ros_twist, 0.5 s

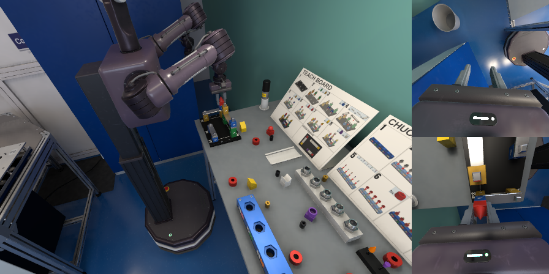R 417 134 115, 0 0 -100, -100 -3 0, 27. L 323 534 142, -1 0 -100, -43 -90 1, 46. Base. Camera 180 -795 707, 10 74 -66, 97 -22 -11

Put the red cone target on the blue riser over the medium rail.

right_twist: {linear: {x: -0.001, y: 0.000, z: 0.000}, angular: {x: 0.00, y: 0.00, z: 0.00}}
right_gripper: {position: 0.046}
left_twist: {linear: {x: 0.000, y: 0.000, z: 0.000}, angular: {x: 0.00, y: 0.00, z: 0.00}}
left_gripper: {position: 0.046}
cmd_vel: {linear: {x: 0.000, y: 0.000}, angular: {z: 0.000}}
